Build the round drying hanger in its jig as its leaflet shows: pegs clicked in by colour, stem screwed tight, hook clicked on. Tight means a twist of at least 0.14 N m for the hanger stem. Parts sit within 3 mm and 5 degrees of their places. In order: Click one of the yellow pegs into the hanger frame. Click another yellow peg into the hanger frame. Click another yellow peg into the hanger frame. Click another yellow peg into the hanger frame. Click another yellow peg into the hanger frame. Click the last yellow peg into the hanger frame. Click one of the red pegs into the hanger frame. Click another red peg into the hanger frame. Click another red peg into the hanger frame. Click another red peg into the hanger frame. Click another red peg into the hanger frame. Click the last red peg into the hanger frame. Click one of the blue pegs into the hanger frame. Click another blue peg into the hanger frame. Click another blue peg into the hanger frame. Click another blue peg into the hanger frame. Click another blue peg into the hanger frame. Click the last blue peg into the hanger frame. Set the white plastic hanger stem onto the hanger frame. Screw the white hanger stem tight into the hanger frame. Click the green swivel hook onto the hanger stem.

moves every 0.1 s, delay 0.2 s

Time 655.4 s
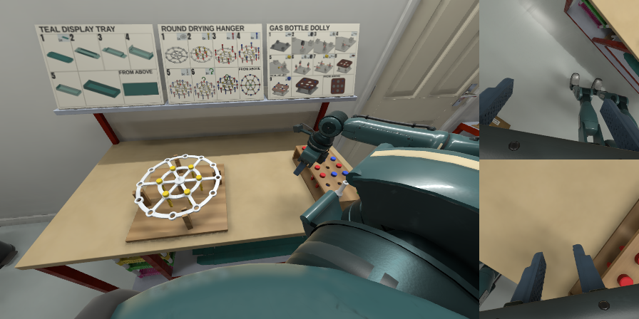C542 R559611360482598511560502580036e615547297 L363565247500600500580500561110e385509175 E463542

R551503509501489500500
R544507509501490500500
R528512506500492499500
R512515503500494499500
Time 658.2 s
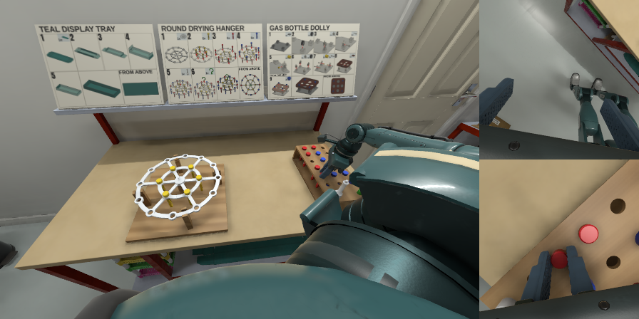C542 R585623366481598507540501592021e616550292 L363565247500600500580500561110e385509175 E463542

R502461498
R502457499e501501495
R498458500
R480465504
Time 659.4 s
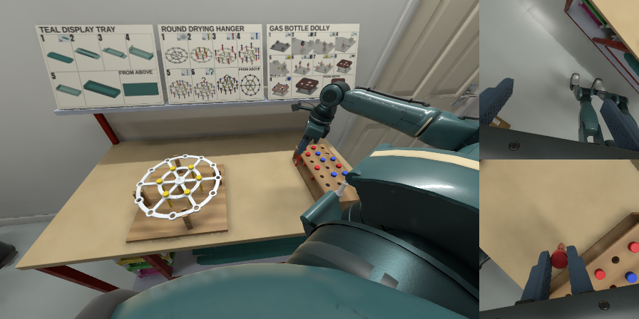C542 R551596373481598507540501592021e607543313 L363565247500600500580500561110e385509175 E463542

R446498510
R445499511
R443501513
R442501512e457490531
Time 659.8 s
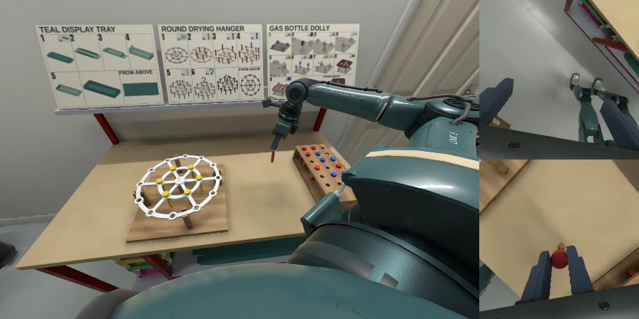C542 R530595377481598507540501592021e598540325 L363565247500600500580500561110e385509175 E463542

R444500511
R445498510
R444499509
R444498510
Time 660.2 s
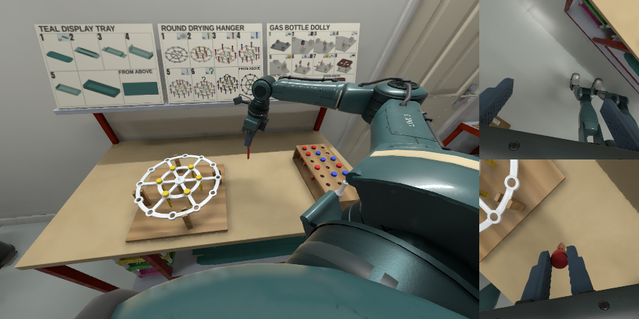C542 R502594383481598507540501592021e575536341 L363565247500600500580500561110e385509175 E463542

R444499510
R444499510
R446500510
R451504510e448501502
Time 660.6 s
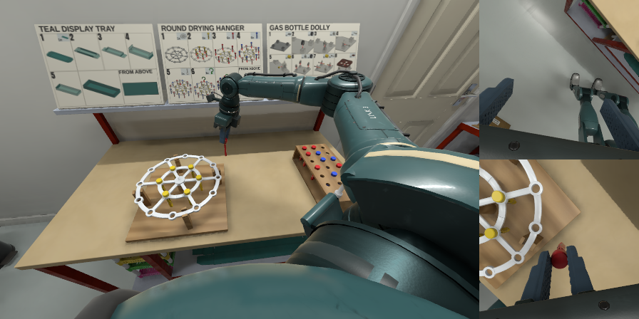C542 R481594387481598507540501592021e558535347 L363565247500600500580500561110e385509175 E463542

R460508508e455501499
R473512505e469505498
R484513503
R493509502
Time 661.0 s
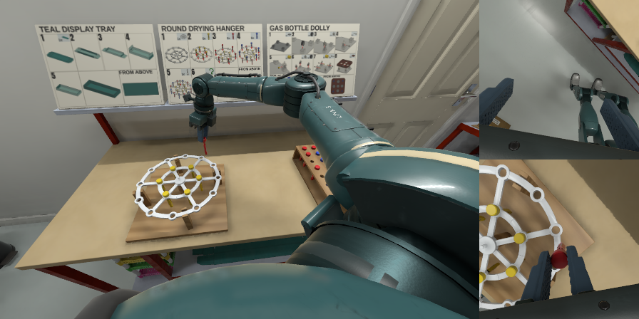C542 R460596391481598507540501592021e535536348 L363565247500600500580500561110e385509175 E463542

hold
hold
hold
hold
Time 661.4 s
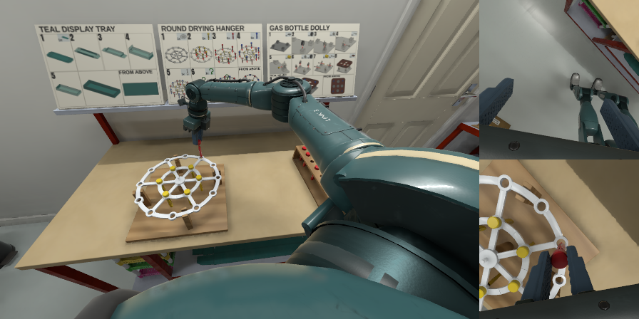C542 R456600391481598507540501592021e530538348 L363565247500600500580500561110e385509175 E463542

R499505500
R499511500
R499519500
R500525500
R500528500
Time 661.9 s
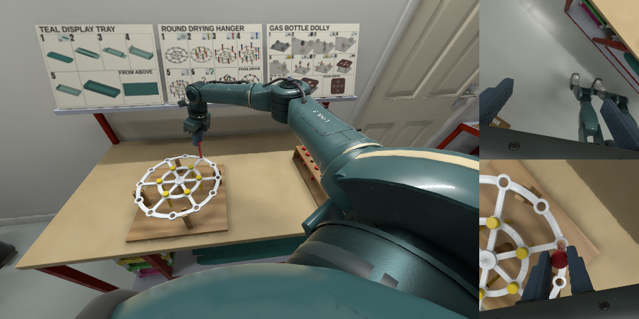C542 R456602391481598507540501592021e530539348 L363565247500600500580500561110e385509175 E463542

R500527500
R499525501
R500526501
R500523501
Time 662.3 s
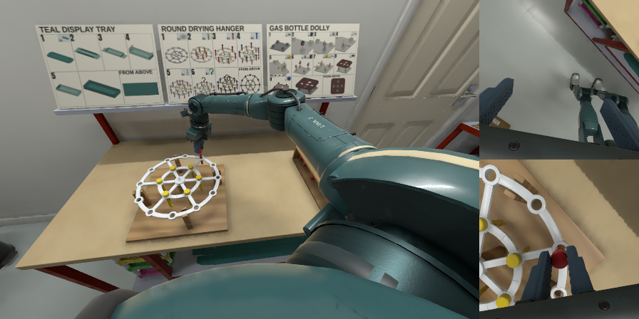C542 R455612392480598507540501592021e528545348 L363565247500600500580500561110e385509176 E463542

R501518500
R501512500
hold
hold
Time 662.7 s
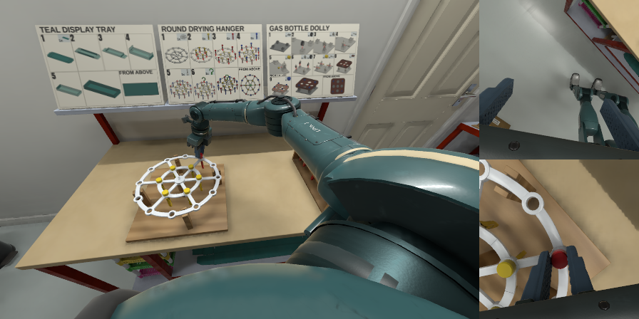C542 R455618392480598507540501592021e527549347 L363565247500600500580500561110e385509176 E463542

R501509501
R500511500
R500512501
R500513501
hold
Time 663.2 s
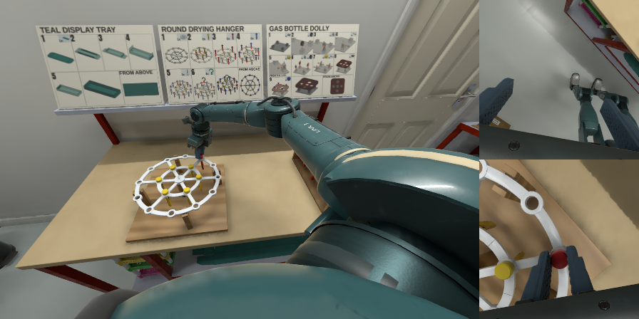C542 R455619392480598507540501592021e527549347 L363565247500600500580500561110e385509176 E463542

R500510500
R500502500
R500496500e499492501
R500495500e499493501
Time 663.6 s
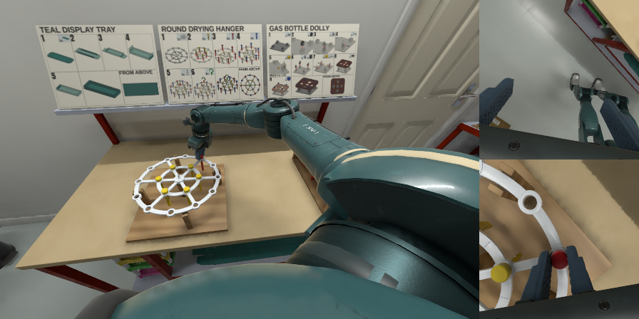C542 R455620392480598507540501592021e527550347 L363565247500600500580500561110e385509176 E463542

hold
hold
hold
hold
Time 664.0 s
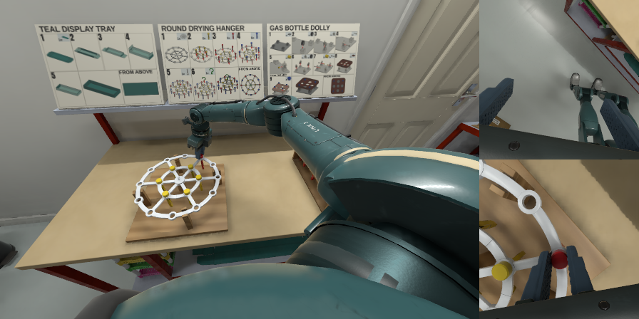C542 R455619391481598508540500592021e527548347 L363565247500600500580500561110e385509175 E463542

R500501500
R500503500500500500514
R500502500500500500511
hold
hold
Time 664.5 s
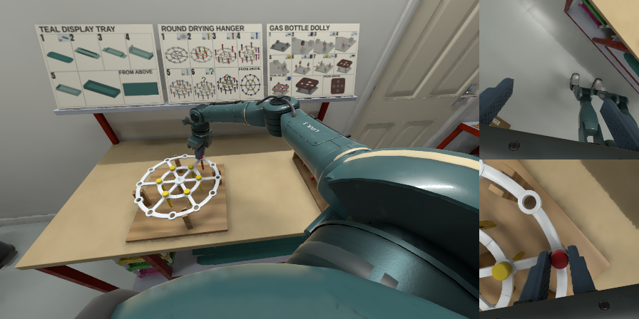C542 R455620392481598508540500592031e527548347 L363565247500600500580500561110e385509175 E463542

R500499500
R501492499500501500500
R505483499500502500504
R519479501500506500500
R535481504500510500500
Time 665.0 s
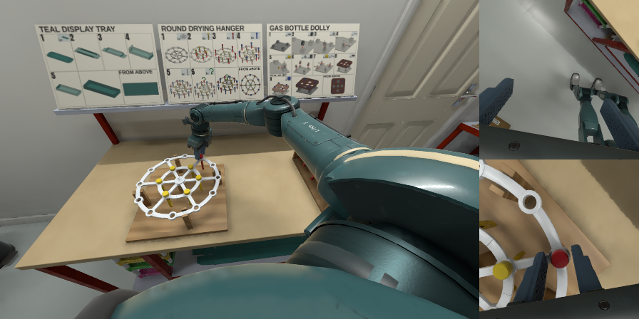C542 R455619391481598508540501592032e527548347 L363565247500600500580500561110e385509175 E463542

R548489507499512500500
R554496509499512500500
R553500508500512500500e545493498
R551500506500512500500
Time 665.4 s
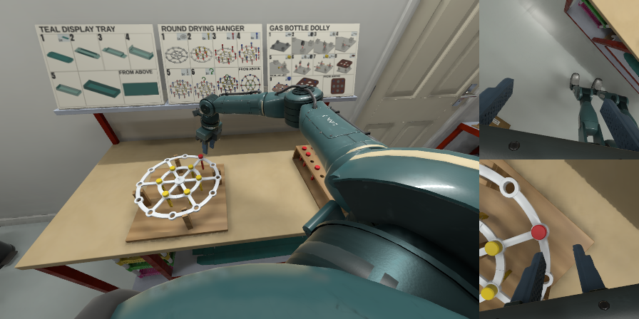C542 R469611393482598510552501586036e542543349 L363565247500600500580500561110e385509175 E463542

R551500506499511500500
R552499509499511500500
R552500510500512500500
R552502510500512500500
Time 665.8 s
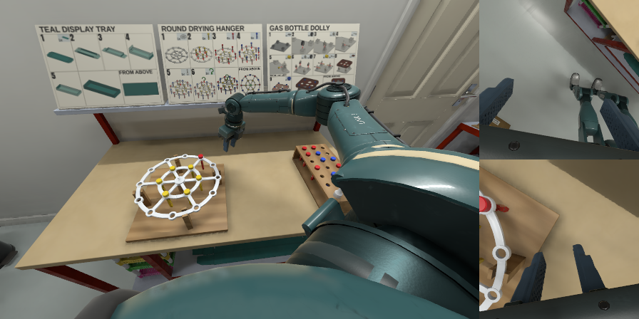C542 R494611396484598513567501574036e565541345 L363565247500600500580500561110e385509175 E463542

R555502510500512499500
R556501509500512499500
R557501509500512500500e530498485
R557501508500512500500
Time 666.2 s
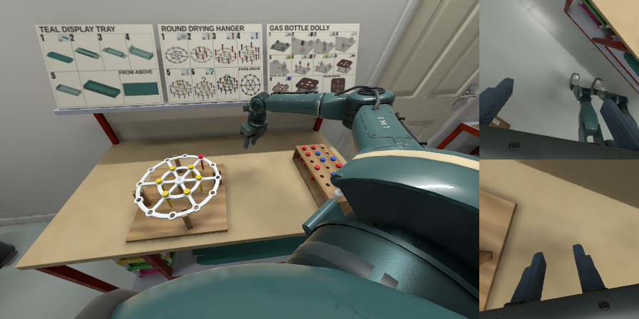C542 R514611400486598516578501563036e575542341 L363565247500600500580500561110e385509175 E463542

R555500508500512500500
R553500509499512500500
R552500509500512500500
R554502508500512499500
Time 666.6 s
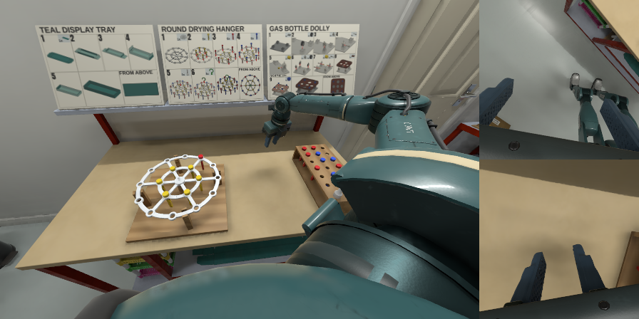C542 R541612404489598518589501545036e589542333 L363566247500600500580500561110e385509175 E463542

R555503507500511499500
R555504507500512500500
R549506507500512500500
R543509507500512500500
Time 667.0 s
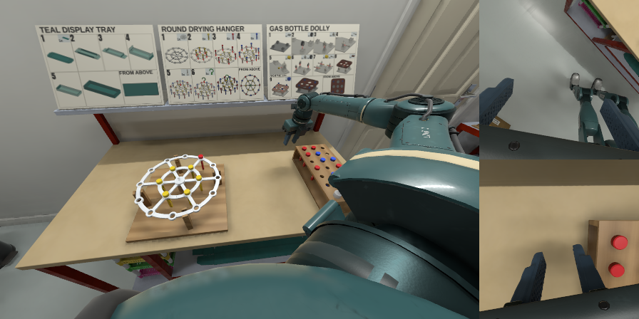C542 R562612407493598519595501531036e594542329 L363566247500600500580500561110e385509175 E463542

R528512506500509500500
R514513505500507499500
R504508504
hold
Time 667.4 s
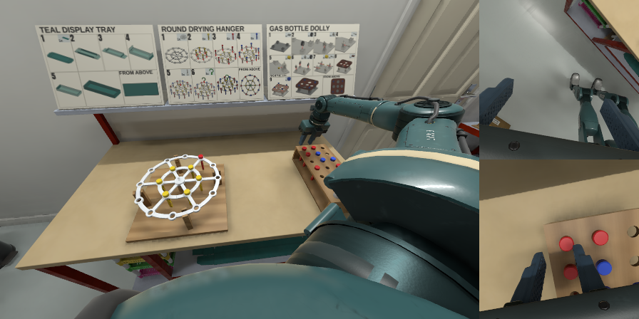C542 R580616410495598520599502515036e596543327 L363566247500600500580500561110e385509175 E463542

hold
R501509502
R502518504
R501518504500501500500
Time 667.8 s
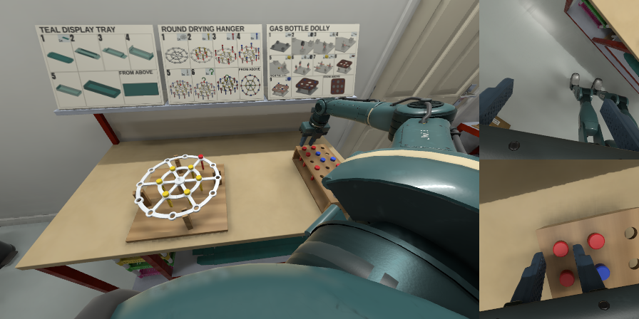C542 R581618411497598520599501512036e594544328 L363566247500600500580500561110e385509175 E463542

R501511503
R500505501
hold
R500500500
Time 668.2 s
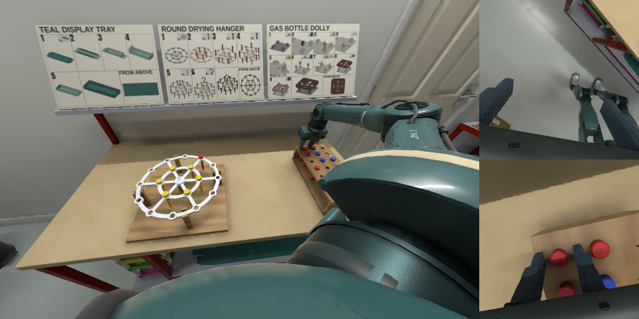C542 R581624412497598520599501511036e592545330 L363566247500600500580500561110e385509175 E463542

R501500500500500500465
hold
R500500500
hold
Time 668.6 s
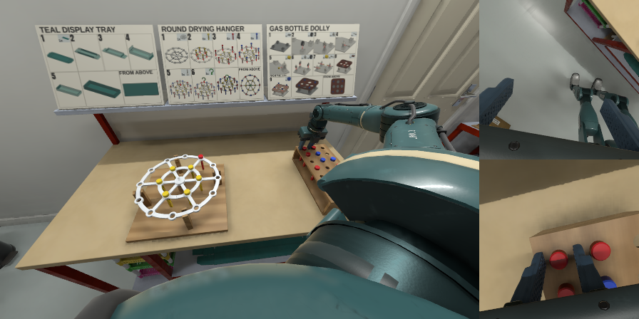C542 R581625412497598520599501511032e591546331 L363566247500600500580500561110e385509175 E463542

R500498500
R500489500
R500478501
R500466501
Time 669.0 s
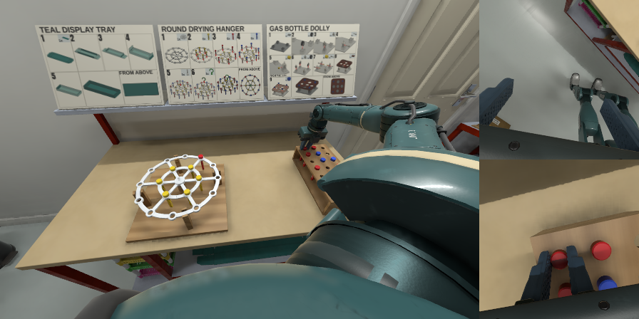C542 R581625412497598520599501511021e592545331 L363566247500600500580500561110e385509175 E463542

R501458500
R501456500
R497460500
R485466494
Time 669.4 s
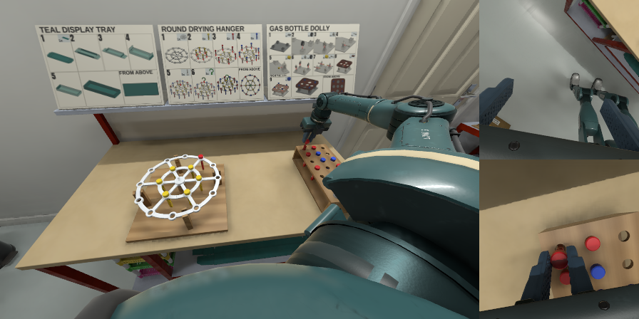C542 R582611412497598521599501511021e595543328 L363566247500600500580500561110e385509175 E463542

R472473486
R462485480
R456495477
R451500475
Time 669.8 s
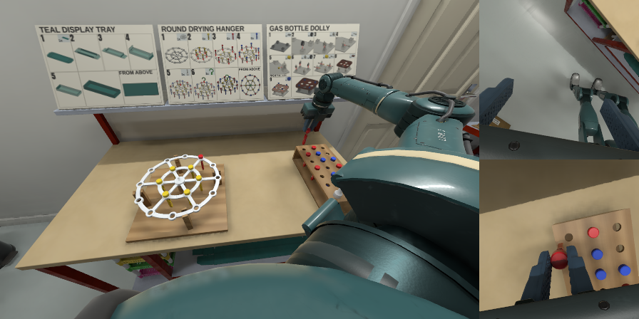C542 R575596409497598521599501511021e597541326 L363566247500600500580500561110e385509175 E463542

R448500474
R446499475
R447499475e490496510 Le501500500
R449499475e488494511
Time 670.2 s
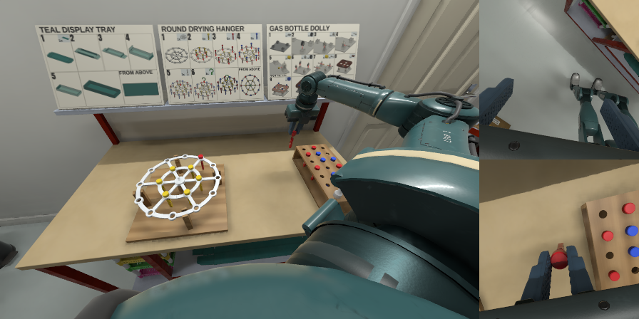C542 R555595399497598521599500511021e598541325 L363566247500600500580500561110e385509175 E463542

R449496474
R450500473
R450502474
R452503475
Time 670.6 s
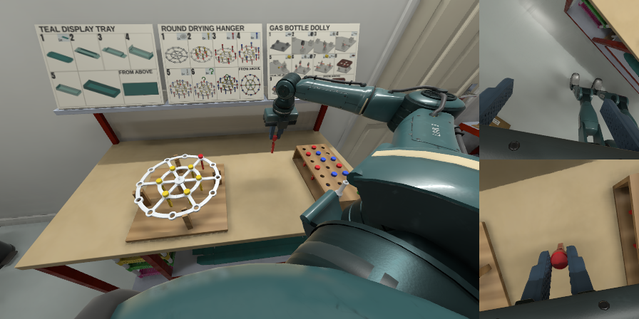C542 R533593388497598521599500511021e592539330 L363565247500600500580500561110e385509175 E463542

R451501474e474495517
R451500474e468492518
R450499475e464493518
R449501475e461495517
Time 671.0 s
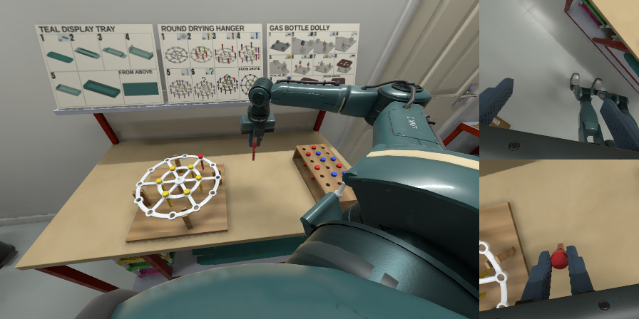C542 R509594376497598521599500511021e578536339 L363565247500600500580500561110e385509175 E463542

R450503476e459496515
R455505478e460497512
R464507483
R476511489
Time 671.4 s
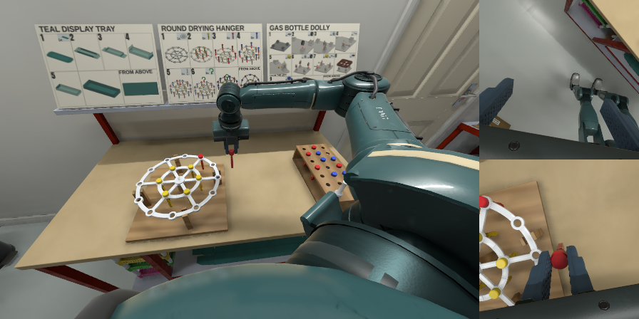C542 R490594367497598521599500511021e565535345 L363565247500600500580500561110e385509175 E463542

R487511494
R495508498
hold
R500500500
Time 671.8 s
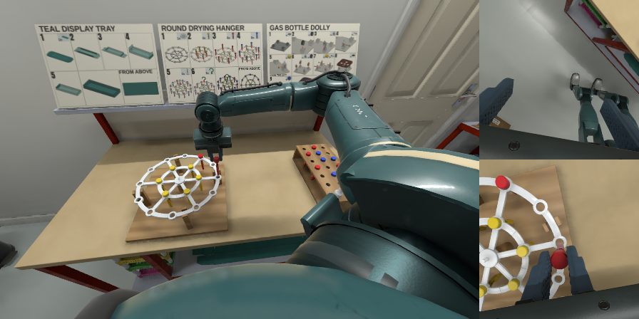C542 R479598361497598520599501511021e554535347 L363565247500600500580500561110e385509175 E463542

hold
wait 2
R500506501e499499500 Le499496500
R499514502e497501501
R499521502
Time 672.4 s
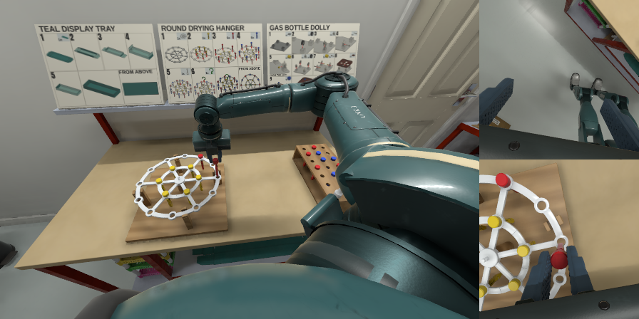C542 R478599361497598520599501511021e554536348 L363565247500600500580500561110e385509175 E463542

R501526502
R501528502
R501528501
R501526500
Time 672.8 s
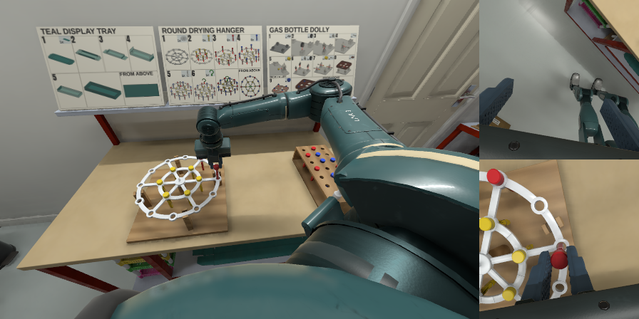C542 R478609362497598520599501511021e553540348 L363567247500600500580500561110e385509175 E463542

R501526499
R500523500
R501519500
R501515500
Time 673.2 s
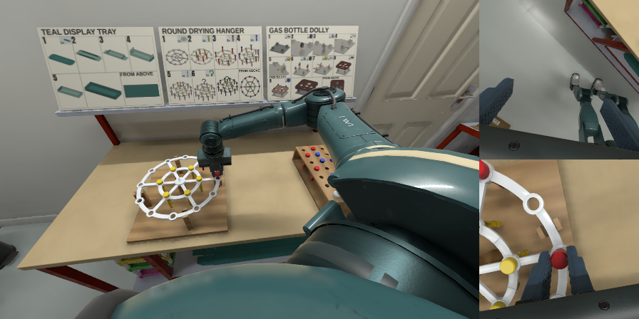C542 R478618363497598521599501511021e552544348 L363567247500600500580500561110e385509176 E463542

R500512500
hold
hold
R500504500
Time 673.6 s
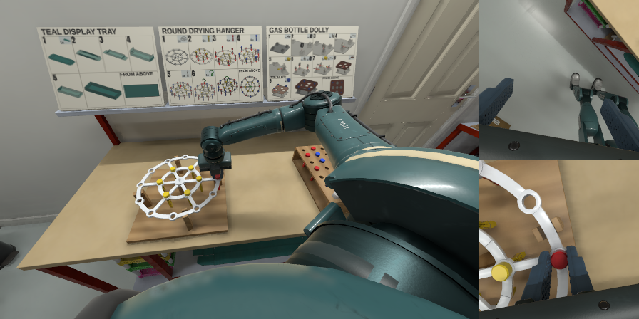C542 R478622363497598521599501511021e551546349 L363567247500600500580500561110e385510176 E463542

R500499500
R500498500
hold
hold
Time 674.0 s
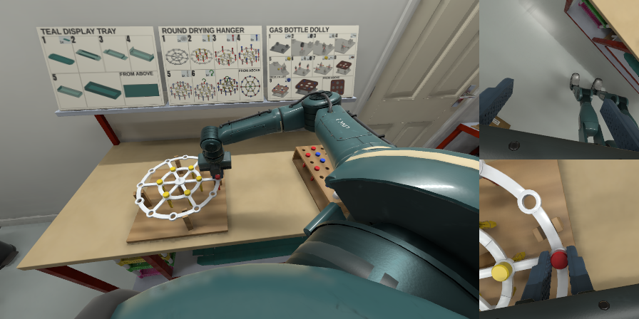C542 R478622362497598521599500511021e551546348 L363567247500600500580500561110e385509175 E463542

hold
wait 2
R500500500500500501500
R500500500500500501515
R500500500500500500511
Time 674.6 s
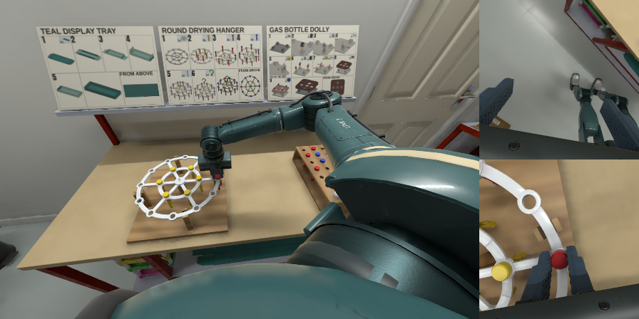C542 R478621362497598520599501511021e551546348 L363567247500600500580500561110e385509175 E463542

hold
hold
R500499500
R501491501e503494500
R503483502500500500504e505489500
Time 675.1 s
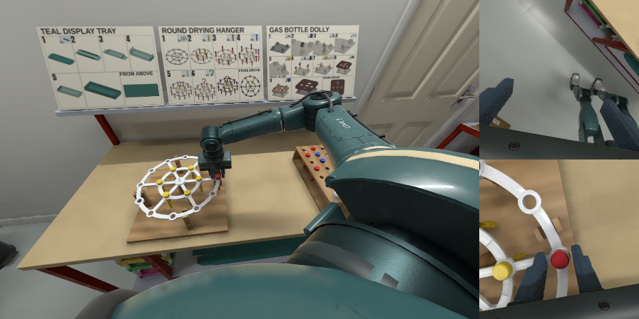C542 R478621362497598521599501511032e551546348 L363567247500600500580500561110e385509175 E463542

R516479507
R530480513
R542487518
R549495519
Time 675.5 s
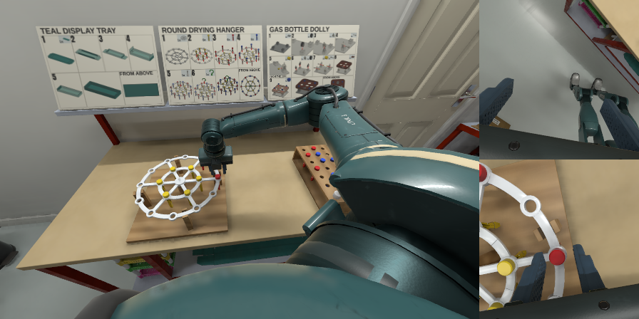C542 R481615364497598521599501511036e555542348 L363567247500600500580500561110e385509175 E463542

R552501520
R550503521
R550502522500500500500e536499482
R551500522e533498481
